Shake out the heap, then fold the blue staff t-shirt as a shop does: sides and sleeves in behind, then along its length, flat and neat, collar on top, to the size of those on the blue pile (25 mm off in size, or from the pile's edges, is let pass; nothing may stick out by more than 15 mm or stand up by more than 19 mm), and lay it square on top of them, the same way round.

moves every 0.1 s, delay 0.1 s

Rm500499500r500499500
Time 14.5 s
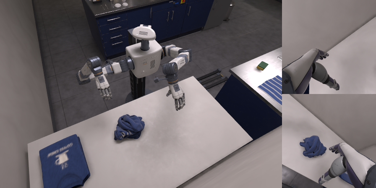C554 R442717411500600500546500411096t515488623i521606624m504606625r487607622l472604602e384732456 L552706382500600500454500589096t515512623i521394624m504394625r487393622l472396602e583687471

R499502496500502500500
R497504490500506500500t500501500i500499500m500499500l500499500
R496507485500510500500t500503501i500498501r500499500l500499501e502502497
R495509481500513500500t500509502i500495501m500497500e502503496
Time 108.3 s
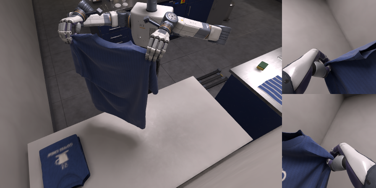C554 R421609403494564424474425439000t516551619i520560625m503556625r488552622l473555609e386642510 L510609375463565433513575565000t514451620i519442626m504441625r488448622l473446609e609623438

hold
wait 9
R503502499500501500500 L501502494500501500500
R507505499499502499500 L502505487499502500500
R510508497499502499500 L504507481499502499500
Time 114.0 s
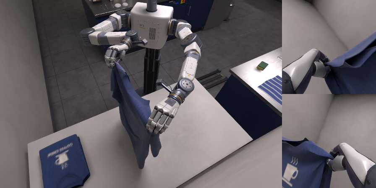C554 R468637390475557422452423459000t516551619i519560625m503556625r488552622l473555609e417648470 L511636308450557435535582545000t514451620i519442626m504441625r488448622l473446609e572631426

hold
hold
hold
hold
hold
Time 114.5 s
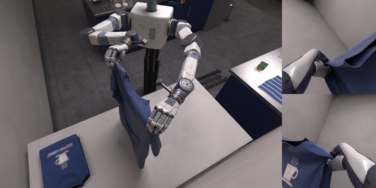C554 R468637390475557422452423459000t516551619i519560625m503556625r488552622l473555609e417648470 L511636308450557435535582545000t514451620i519442626m504441625r488448622l473446609e572631426

hold
R503507505500500499500 L505507500
R506514509 L510514500501500499500
R509520509501500500500 L514521501e522510498
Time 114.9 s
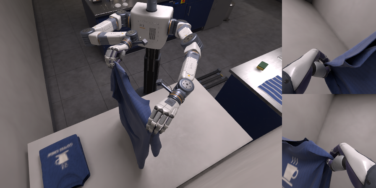C554 R468637391475557422451423459000t516551619i519560625m503556625r488552622l473555609e417649470 L511637308450557435535582545000t514451620i519442626m504441625r488448622l473446609e572631426

R512521507501500500500 L514523504e529513498
R515524507 L515525506501500500500e531515498
R517526508501500499500 L516525508
R518527509502501499500e512511493 L518527509501501499500
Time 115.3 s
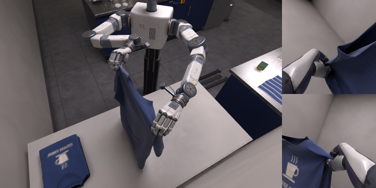C554 R473646394476558422451424458000t516551619i519560625m503556625r488552622l473555609e419653469 L517646310451558435535581547000t514451620i519442626m504441625r488448622l473446609e583636425

R519528510502501499500 L519527510501501499500
R521528510502500499500 L520529510502500498500
R522530510502500499500e516515492 L521530511
R523531511502500500500e517514492 L522532512502500499500
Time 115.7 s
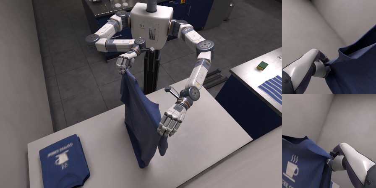C554 R480657398476560424450425457000t516551619i519560626m503556625r488552622l473555609e424658466 L524657313452560437537580548000t514451620i519442626m504441625r488448622l473446609e595643427

R524531512502500500500e519523493 L523531512502501499500
R522526510502500499500e522555499 L520527510502501499500
R517521508502500499500e523560503 L517521508501500499500
R512519507e520549506 L514519507501500499500
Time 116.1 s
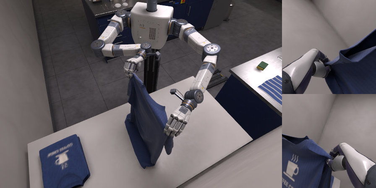C554 R490669402477562425450427454000t516551619i519560626m503556625r488552622l473555609e432670464 L533670318452563438538578550000t514451620i519442626m504441625r488448622l473446609e606650429

R514520508501500500500e521541507 L516520508501500499500
R521527511502500499500e527543509 L520526511502501498500
R526530513502500499500e530542510 L526530513502500498500
R528530514502500500500e531538512 L528530514502500499500
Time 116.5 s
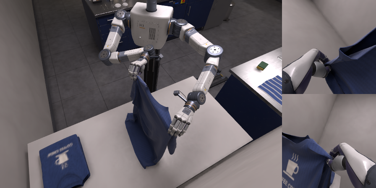C554 R496679406478565427449429452000t516551619i519561626m503556625r488552622l473555609e441690467 L539679322454565439540576551000t514451620i519442626m504441625r488448622l473446609e612654432

R528529514502500500500e529533513 L528530514502500499500
R527528513502500499500e528528513 L526528513502500499500
R526527513e527525513 L525527513502500498500
R525526513502500499500e526522512 L525525513
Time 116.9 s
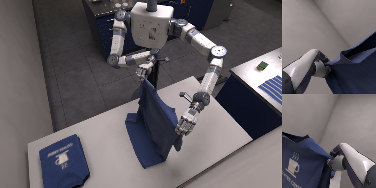C554 R507690411478567429448430450000t516551619i519561626m503556625r488552622l473555609e453703472 L551691327455567441541574553000t514451620i519442626m504441625r488448622l473446609e621659438

R525524513e525519512 L526524513502501499500
R524522512502500499500e523516512 L525523512502501499500
R523520511502500500500e522513511 L523520511
R521518510502500499500e520511510 L520518511501500499500
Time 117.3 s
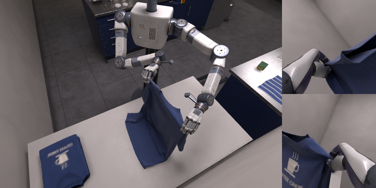C554 R517700417479569431447432449000t516551619i519561626m503556625r488552622l473555609e463711477 L561700333456569443542572555000t514451620i519442626m504441625r488448622l473446609e627661442

R519516509e518510510 L519516510501500499500
R517515509501500499500 L517514508501500499500
R513510507501500500500 L513511506501500499500
R506505503
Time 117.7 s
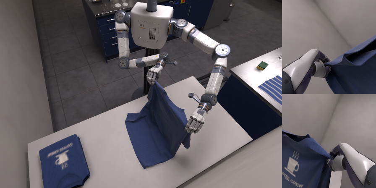C554 R525707421479570432447434448000t516551619i519561626m503556625r488552622l473555609e470715481 L569707337456570444543571555000t514451620i519442626m504441625r488448622l473446609e631663446

L501501501
hold
hold
hold
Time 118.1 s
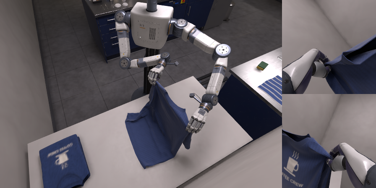C554 R526709421479571433447434447000t516551619i519561626m503556625r488552622l473555609e472716482 L570709338457571444543571556000t514451620i519442626m504441625r488448622l473446609e631663447

hold
hold
hold
hold
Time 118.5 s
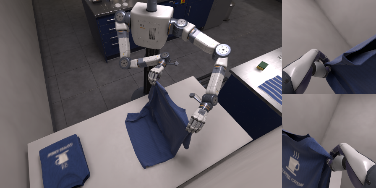C554 R526709421479571433447434447000t516551619i519561626m503556625r488552622l473555609e472716482 L570709338457571444543571556000t514451620i519442626m504441625r488448622l473446609e631663447

hold
hold
hold
hold
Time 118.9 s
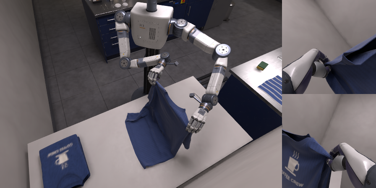C554 R526709421479571433447434447000t516551619i519561626m503556625r488552622l473555609e472716482 L570709338457571444543571556000t514451620i519442626m504441625r488448622l473446609e631663447

hold
hold
hold
hold
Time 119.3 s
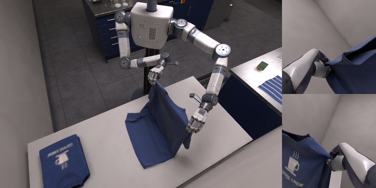C554 R526709421479571433447434447000t516551619i519561626m503556625r488552622l473555609e472716482 L570709338457571444543571556000t514451620i519442626m504441625r488448622l473446609e631663447

hold
hold
hold
hold
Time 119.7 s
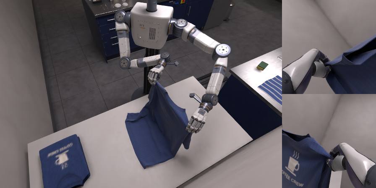C554 R526709421479571433447434447000t516551619i519561626m503556625r488552622l473555609e472716482 L570709338457571444543571556000t514451620i519442626m504441625r488448622l473446609e631663447

hold
hold
R499500500 L499500499
R498500499 B499501500
R497500499 L497500499 B498502500
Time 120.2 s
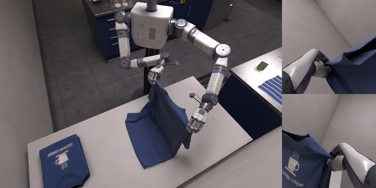C554 R526709421479571433447434447000t516551619i519561626m503556625r488552622l473555609e472716482 L570709337457571444543571556000t514451620i519442626m504441625r488448622l473446609e631663447

R497500499 L496500499 B497503500
R496499498 L495500498 B496504500
R494499497 L495500497 B495505500
R493500497 L493500497 B495505501
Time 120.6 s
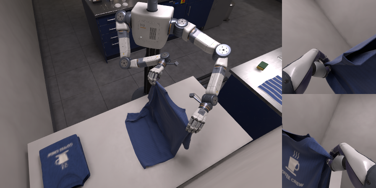C554 R526709421479571433447434447000t516551619i519561626m503556625r488552622l473555609e472716482 L570709338457571444543571556000t514451620i519442626m504441625r488448622l473446609e632663447

R492500497 L492500496 B495506501
R491500496 L491500496 B494507500
R490500495 L491500495 B493507500
R490500495 L490500496 B492508501
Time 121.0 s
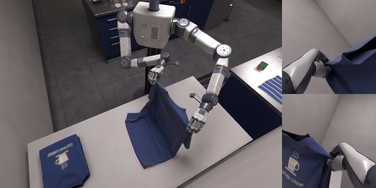C554 R527709421479571433447434447000t516551619i519561626m503556625r488552622l473555609e472716484 L571709337457571444543571556000t514451620i519442626m504441625r488448622l473446609e633664447

R489499496 L489499495 B492508501
R488499495 L488499495 B492509500
R487500494 L487500494 B491510500
R486501493 L487501493 B490510500
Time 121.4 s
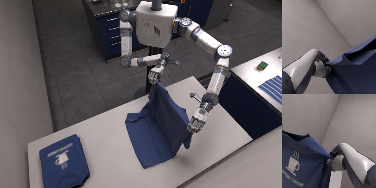C554 R527708422479571432447434447000t516551619i519561626m503556625r488552622l473555609e473716486 L571708338457571444543571556000t514451620i519442626m504441625r488448622l473446609e635665447

R486500494 L486500493 B490510501
R485499494 L485499493 B490511501
R485499493 L485499493 B489512501
R485500492e485497499 L485500492 B489511500
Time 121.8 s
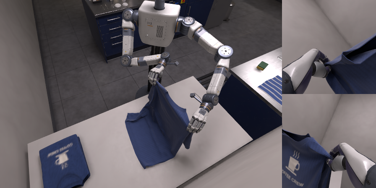C554 R527709422479571433447434447000t516551619i519561626m503556625r488552622l473555609e474716489 L571709338457571444543571556000t514451620i519442626m504441625r488448622l473446609e637666447

R485500492 L485500492 B489512501
R483500493 L483499492 B489512501
R484500492 L483500492 B488512501
R483499493 L484499493 B488512500
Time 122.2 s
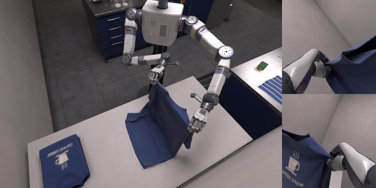C554 R528709421479571432447434447000t516551619i519561626m503556625r488552622l473555609e475715492 L572709338457571444543571556000t514451620i519442626m504441625r488448622l473446609e638667447

R484499493 L484499493 B489513500
R484500493 L484499493 B489512501
R484501491 L484501490 B488512501
R483500492 L483500492 B489512501
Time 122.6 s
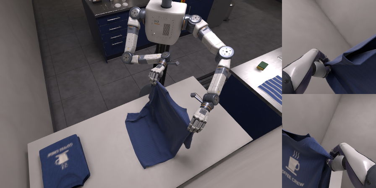C554 R528709421480571432447434447000t516551619i519561626m503556625r488552622l473555609e476715496 L572708338457571444543571556000t514451620i519442626m504441625r488448622l473446609e639668447

R484499493 L484499492 B489512500
R483499493e486495501 L485500493 B489512501
R484500493e486495501 L484500493 B489512501
R485500493 L485500493 B489511501
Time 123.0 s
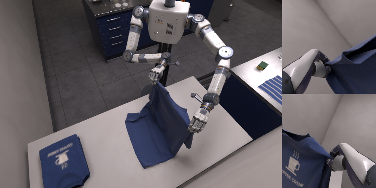C554 R528709421480571432447434446000t516551619i519561626m503556625r488552622l473555609e478714500 L573709338457571444543571556000t514451620i519442626m504441625r488448622l473446609e639668447

R486500493 L485500492 B489511500
R486499494 L486499493 B490511500
R486500493 L486500494 B491510500
R487500494 L488500494 B491509501
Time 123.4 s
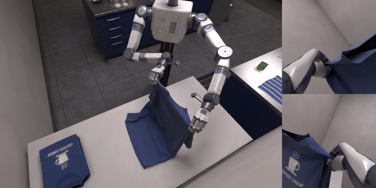C554 R528708421480571432448434447000t516551619i519561626m503556625r488552622l473555609e479713504 L573709338457571444543571556000t514451620i519442626m504441625r488448622l473446609e638668448

R488500494 L489500494 B492509501
R489499495 L488499495 B493509501
R490500495 L490500494 B493508500
R491500496 L491500495 B493507500
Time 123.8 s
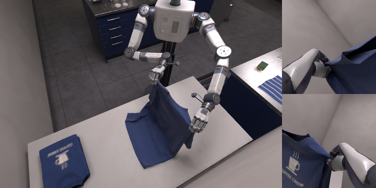C554 R529708421480571432448434446000t516551619i519561626m503556625r488552622l473555609e481712507 L574709338458571444543571557000t514451620i519442626m504441625r488448622l473446609e636668449

R491500496 L491500496 B494506500
R492500497 L492499497 B495506500
R493500497 L493499496 B495505500
R494500497 L495500496 B496504501
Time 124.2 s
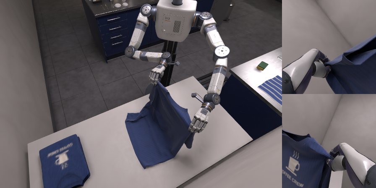C554 R529709421480571432448434446000t516551619i519561626m503556625r488552622l473555609e482712509 L574708338457571443543571556000t514451620i519442626m504441625r488448622l473446609e634668450

R495500498 L495500498 B497504501
R496500498e495497499 L496500498 B497503500
R497500499
L498500500
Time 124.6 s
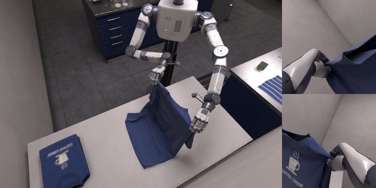C554 R529709421480571432448434446000t516551619i519561626m503556625r488552622l473555609e483711511 L574709338458571443542571557000t514451620i519442626m504441625r488448622l473446609e633669450

hold
hold
hold
hold
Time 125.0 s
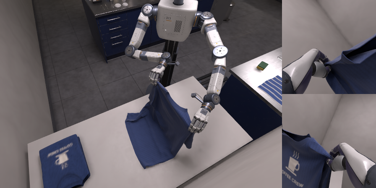C554 R529709421480571432448434446000t516551619i519561626m503556625r488552622l473555609e482711510 L574709337458571443543571557000t514451620i519442626m504441625r488448622l473446609e632669450

hold
hold
hold
L500499500
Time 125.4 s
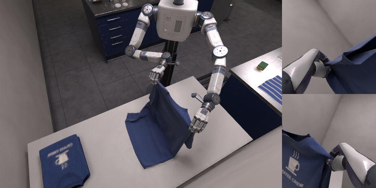C554 R529709421480571432448434446000t516551619i519561626m503556625r488552622l473555609e482711510 L574709338458571443542571557000t514451620i519442626m504441625r488448622l473446609e632669450

R500499500e500503498 Le503501500
Re500505497 Le504502499
Re500507496 Le505503499
Re500507496 Le505503499
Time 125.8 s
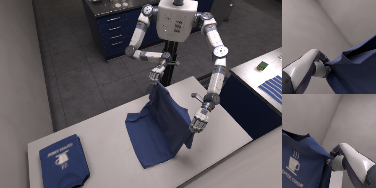C554 R529709421480571432448434446000t516551619i519561626m503556625r488552622l473555609e482712510 L574709338458571443542571557000t514451620i519442626m504441625r488448622l473446609e633669450

Re500509495 Le505504499
Re500510494 Le506504499
Re500511494 L500499500e506505499
R500499500e501512493 Le506505500
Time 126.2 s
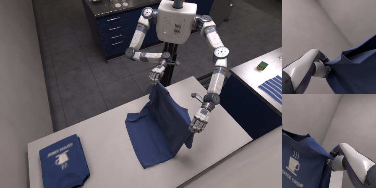C554 R529709421480571432448434446000t516551619i519561626m503556625r488552622l473555609e482715508 L574709338458571443543571557000t514451620i519442626m504441625r488448622l473446609e635671450

Re501512493 Le505506500
Re501512492 Le505506500
Re501513492 Le504505500
Re502513491 Le504505500
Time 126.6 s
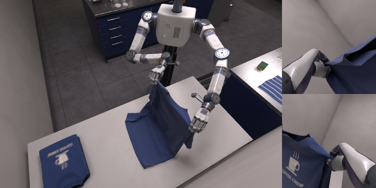C554 R529708421480571432448434446000t516551619i519561626m503556625r488552622l473555609e483720505 L574708338458571443542571557000t514451620i519442626m504441625r488448622l473446609e637673450

Re502513491 Le503505500
Re502513491 Le502505501
Re502513491 Le501505501
Re502513491 Le500505501
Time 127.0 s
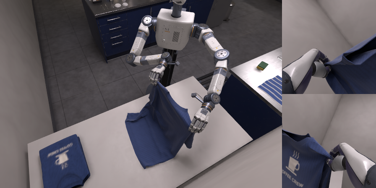C554 R529708421480571432448434446000t516551619i519561626m503556625r488552622l473555609e484726502 L574708337458571443542571557000t514451620i519442626m504441625r488448622l473446609e638676450

Re502512491 Le499505501
Re503511491 Le499505502
Re503511491 Le498505502
Re503511491 Le497505502
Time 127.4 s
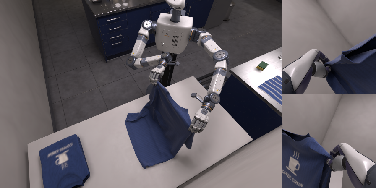C554 R529708421480571432448434446000t516551619i519561626m503556625r488552622l473555609e485731498 L574708337458571443542571557000t514451620i519442626m504441625r488448622l473446609e638678451

Re503510492 Le497504502
Re502508494 L500500500e497504502
R500500500e502506495 Le497504502
Re501506495 Le497504502
